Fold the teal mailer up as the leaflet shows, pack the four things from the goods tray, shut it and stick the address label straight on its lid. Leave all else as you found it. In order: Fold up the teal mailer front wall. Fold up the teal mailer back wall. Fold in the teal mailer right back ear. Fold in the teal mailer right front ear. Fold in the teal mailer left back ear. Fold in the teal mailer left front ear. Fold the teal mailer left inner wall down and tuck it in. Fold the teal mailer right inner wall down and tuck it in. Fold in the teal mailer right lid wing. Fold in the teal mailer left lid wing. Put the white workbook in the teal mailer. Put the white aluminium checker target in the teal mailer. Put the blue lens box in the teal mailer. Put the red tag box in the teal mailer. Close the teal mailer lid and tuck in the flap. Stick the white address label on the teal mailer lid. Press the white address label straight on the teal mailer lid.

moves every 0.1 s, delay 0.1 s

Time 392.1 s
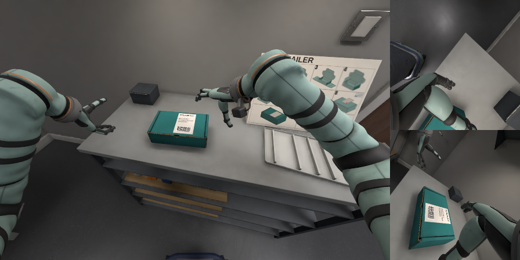C546 R514566332488599512434483574081t513469589i518610590m503611591e595562287 L424570336525535590510406534080t512510603i517413605m503410605e386583264 E500531

R527494494500511500500
R524495496500510500500
R519497496500508500500
R514498496500506500500e507500494
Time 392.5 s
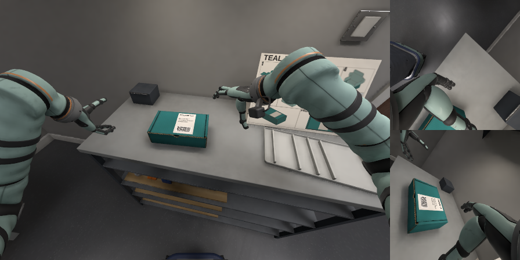C546 R526564330490598515448482584081t513469589i518610590m503611591e604558282 L424570336525535590510406534080t512510603i517413605m503410605e386583264 E500531

R508498498
R502498499500501499500
R500499499
hold
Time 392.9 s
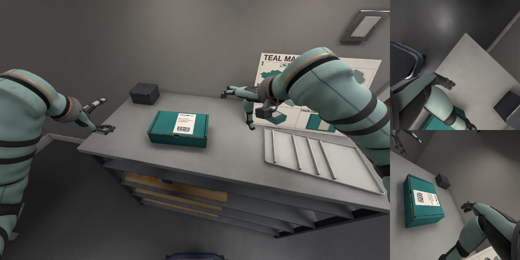C546 R530563330491598515453482587081t513469589i518610590m503611591e606558280 L424570336525535590510406534080t512510603i517413605m503410605e386583264 E500531

hold
hold
hold
hold
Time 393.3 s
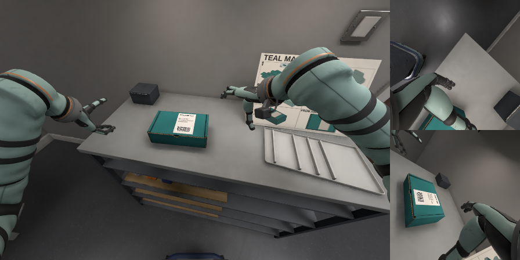C546 R530563330491598515453482587081t513469589i518610590m503611591e606558280 L424570336525535590510406534080t512510603i517413605m503410605e386583264 E500531

hold
hold
hold
hold
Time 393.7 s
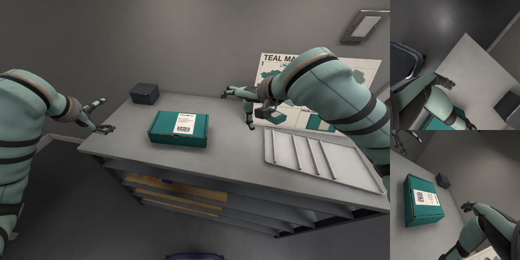C546 R530563330491598515453482587081t513469589i518610590m503611591e606558280 L424570336525535590510406534080t512510603i517413605m503410605e386583264 E500531

hold
hold
hold
hold
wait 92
done
